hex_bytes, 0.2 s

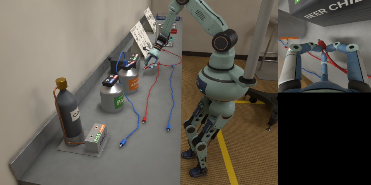R 66 621 1373, -49 76 -43, 56 65 51, 14, tips 0 -16 131, 13 6 132, -13 6 132. Base. Camera 1516, 0 53 85, 100 -1 0

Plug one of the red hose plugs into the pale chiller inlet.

8027EC7E9800800800FFF80080E7FF7E77F47F381A7F47EC800800800
